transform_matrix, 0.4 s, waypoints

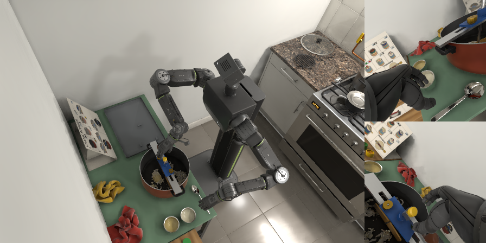R 475 58 269, 3 -6 -100, 99 17 2, 49, tips 13 9 105, 20 69 106, 5 70 105, -8 34 55, -18 33 50. L 371 357 123, 0 -24 -97, -100 0 0, 35, tips 13 -15 105, 18 -63 105, 3 -63 105, -10 -64 102, -24 -66 92. Base. Camera 820 720 1620, -33 -49 -81, -88 48 6
right matrix: -0.164 0.986 0.033 0.475 0.984 0.166 -0.058 0.058 -0.063 0.023 -0.998 0.269; gripper: 0.049; thumb: 0.013 0.009 0.105; index: 0.020 0.069 0.106; middle: 0.005 0.070 0.105; ring: -0.008 0.034 0.055; little: -0.018 0.033 0.050
left matrix: -0.003 -1.000 -0.004 0.371 -0.970 0.004 -0.241 0.357 0.241 0.003 -0.970 0.123; gripper: 0.035; thumb: 0.013 -0.015 0.105; index: 0.018 -0.063 0.105; middle: 0.003 -0.063 0.105; ring: -0.010 -0.064 0.102; little: -0.024 -0.066 0.092
base: 0.000 0.000 0.000

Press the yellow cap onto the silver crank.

right matrix: -0.059 0.998 0.004 0.421 0.998 0.059 -0.026 -0.036 -0.026 0.002 -1.000 0.304; thumb: 0.013 0.008 0.105; ring: -0.008 0.034 0.056; little: -0.017 0.033 0.049
left matrix: -0.003 -1.000 -0.004 0.371 -0.971 0.004 -0.240 0.357 0.240 0.004 -0.971 0.123; gripper: 0.036; thumb: 0.013 -0.015 0.104; index: 0.018 -0.062 0.105; ring: -0.010 -0.063 0.102
